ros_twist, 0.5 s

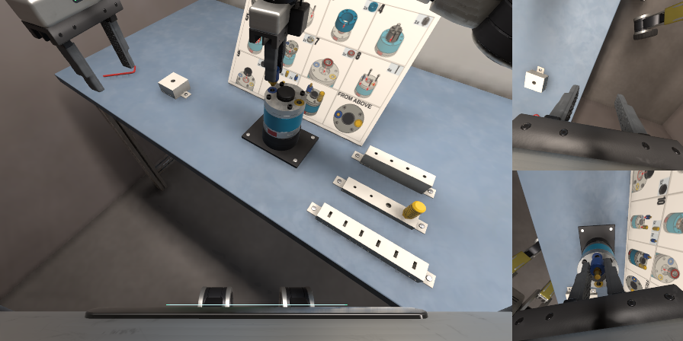R 507 -34 176, 0 0 -100, 90 -44 0, 22. L 450 239 212, 0 0 -100, -90 44 0, 59. Base. Head 0 57. Camera 110 0 439, 54 0 -84, 0 -100 0

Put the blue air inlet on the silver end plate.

right_twist: {linear: {x: -0.002, y: -0.001, z: -0.014}, angular: {x: 0.00, y: 0.00, z: 0.00}}
right_gripper: {position: 0.014}
left_twist: {linear: {x: 0.000, y: 0.000, z: 0.000}, angular: {x: 0.00, y: 0.00, z: 0.00}}
left_gripper: {position: 0.059}
cmd_vel: {linear: {x: 0.000, y: 0.000}, angular: {z: 0.000}}
head: {pan: 0.00, tilt: 0.00}
